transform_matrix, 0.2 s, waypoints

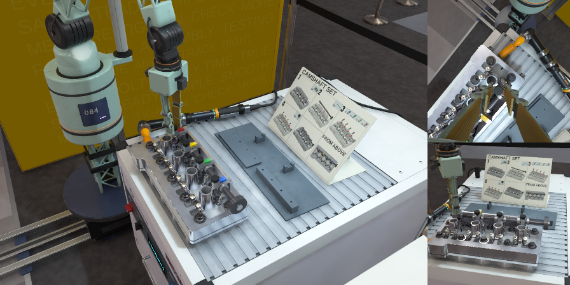R 548 199 194, 0 1 -100, -53 85 1, 36. Camera 1572 -217 995, -67 39 -63, 50 87 0
matrix: -0.847 -0.531 -0.001 0.548 -0.531 0.847 0.006 0.199 -0.002 0.005 -1.000 0.194; gripper: 0.036

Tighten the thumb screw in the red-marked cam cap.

stay
